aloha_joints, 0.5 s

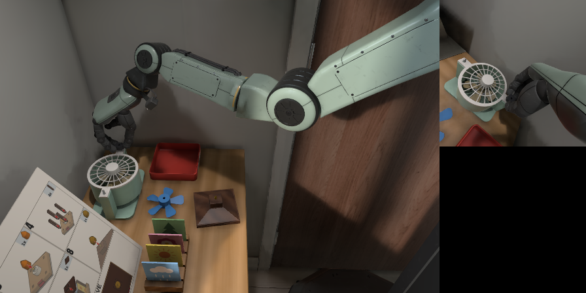R joints 26 39 59 21 -67 -39, 764 -245 864, 0 -2 -100, 99 17 0, 14, tips 20 39 149, 31 73 150, 8 71 150, -14 50 72. Torso joints 661. Base. Camera 468 411 1426, 3 -76 -65, -100 -4 0
[0.459, 0.687, 1.022, 0.372, -1.176, -0.683, 0.12, 0.020, 0.039, 0.149, 0.031, 0.073, 0.150, 0.008, 0.071, 0.150, -0.014, 0.050, 0.072, 0.661, 0.000, 0.000, 0.000]

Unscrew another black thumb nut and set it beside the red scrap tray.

[0.472, 0.709, 0.980, 0.424, -1.193, -0.771, 0.14, 0.019, 0.038, 0.149, 0.031, 0.075, 0.150, 0.008, 0.072, 0.150, -0.014, 0.050, 0.073, 0.661, 0.000, 0.000, 0.000]
